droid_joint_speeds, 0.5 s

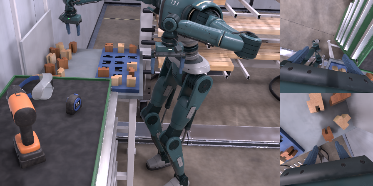R joints 79 61 -83 69 -99 92 -41, 494 -493 129, -9 -10 -99, 75 -66 0, 56. L joints 109 88 -96 133 -81 99 -64, 300 340 233, 0 0 -100, 94 -34 0, 110. Torso joints 460. Base. Camera 915 1345 825, -38 -77 -52, -91 42 4

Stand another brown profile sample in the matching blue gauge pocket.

[-0.08, -0.10, -0.05, -0.14, -0.08, -0.13, -0.38, 0.50, 0.00, 0.00, 0.00, 0.00, 0.00, 0.00, 0.00, 0.00, 0.000, 0.000, 0.000, 0.000]
